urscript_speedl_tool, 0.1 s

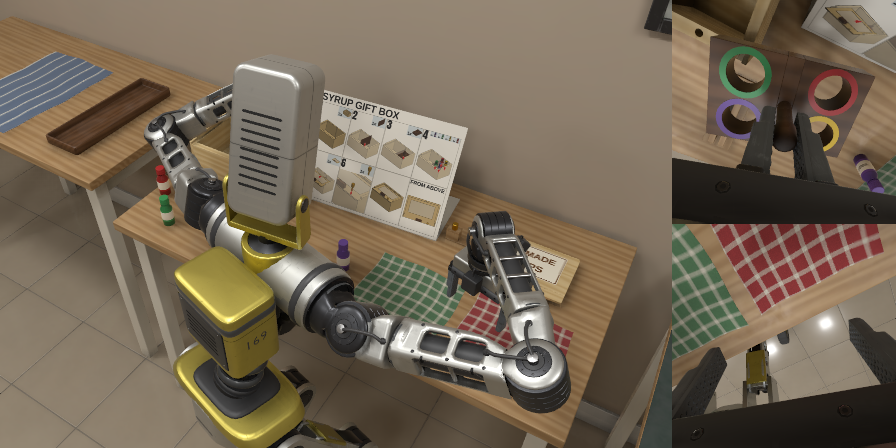R 273 959 815, 0 100 0, 68 0 -73, 110. L -147 954 1326, 0 100 0, 96 0 -30, 17. Base. Camera 1150, 0 67 74, 100 0 0

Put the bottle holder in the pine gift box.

speedl(in_tool([0.000, 0.000, 0.000, 0.00, 0.00, 0.00]), a=5) # right
rq_move(0) # right
speedl(in_tool([0.078, -0.049, -0.004, -0.02, -0.02, -0.70]), a=5) # left
rq_move(255) # left
set_base([0.000, 0.000, 0.00])
